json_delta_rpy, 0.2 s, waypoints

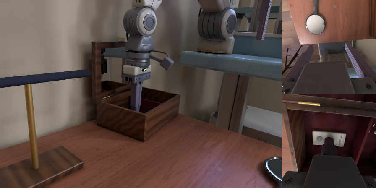R 628 -232 31, 0 0 -100, -98 -18 0, 0. L 542 66 261, 0 0 -100, 0 -100 0, 80. Camera 1026 130 249, -73 -63 -28, -67 74 6

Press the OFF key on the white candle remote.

{"right": {"position": {"x": 0.7, "y": -0.8, "z": 47.8}, "rotation": {"roll": 0.0, "pitch": -0.1, "yaw": 0.0}, "grip": 0.18}, "left": {"position": {"x": -0.2, "y": 0.0, "z": 0.9}}}
